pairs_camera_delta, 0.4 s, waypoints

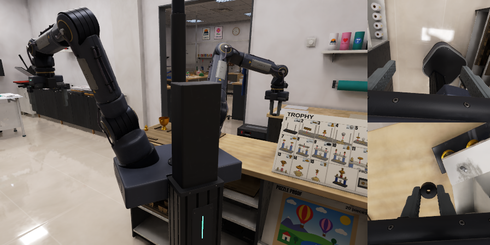R 499 -52 1222, 1 96 27, 73 18 -66, 27. L -546 -70 915, 0 96 27, 58 -22 79, 110. Base. Camera 1361, 0 -96 -27

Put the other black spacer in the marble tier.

R: position x=+64 y=+1 z=-22 rotation rx=+0.2 ry=+0.1 rz=-0.3 grip=-27 | L: position x=+0 y=+0 z=+0 | base forward=+0 left=+0 turn_left=+0.0
